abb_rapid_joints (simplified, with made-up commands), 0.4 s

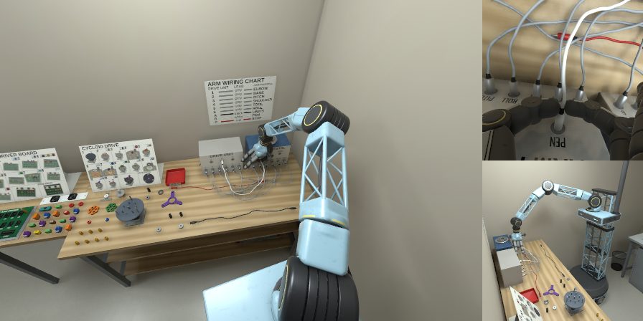R joints 36 73 33 72 -44 41 -80, 868 -238 114, 13 3 -99, 4 100 3, 5, tips 0 -16 157, 30 113 167, 0 12 158, -30 114 166. Torso joints 721. Base. Camera 17 178 1074, 67 -22 -71, -31 -95 0
MoveAbsJ [35.8,72.7,32.9,71.8,-43.6,40.5,-79.9], v10, fine, tool0;
g_MoveTo 4.8;
Set_thumb [0.0,-15.9,156.6];
Set_index [30.3,113.0,166.6];
Set_middle [0.0,12.2,158.2];
Set_ring [-30.3,113.5,166.1];
Set_torso [720.8];
Set_base [0.0,0.0,0.0];

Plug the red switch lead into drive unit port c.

MoveAbsJ [35.7,73.0,33.1,71.2,-43.5,41.2,-80.3], v10, fine, tool0;
g_MoveTo 23.0;
Set_thumb [0.0,-25.0,158.6];
Set_index [30.3,125.5,156.3];
Set_middle [0.0,22.3,160.2];
Set_ring [-30.3,123.9,157.2];
